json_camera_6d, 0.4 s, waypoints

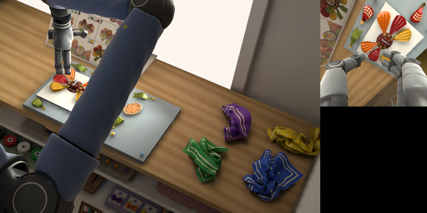R -349 -157 1902, -8 67 73, 5 74 -67, 45, tips 0 -34 177, 15 33 178, -15 33 178. Camera 1416, 8 -68 -73
{"arm": {"position": [-0.349, -0.157, 1.902], "rotation": [0.995, 0.024, 0.093, 0.046, 0.738, -0.674], "gripper": 0.045, "thumb": [0.000, -0.034, 0.177], "index": [0.015, 0.033, 0.178], "middle": [-0.015, 0.033, 0.178]}}

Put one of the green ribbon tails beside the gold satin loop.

{"arm": {"position": [-0.348, -0.156, 1.901], "rotation": [0.995, 0.024, 0.094, 0.046, 0.738, -0.673], "gripper": 0.148, "thumb": [0.000, -0.090, 0.178], "index": [0.015, 0.088, 0.179], "middle": [-0.015, 0.086, 0.179]}}
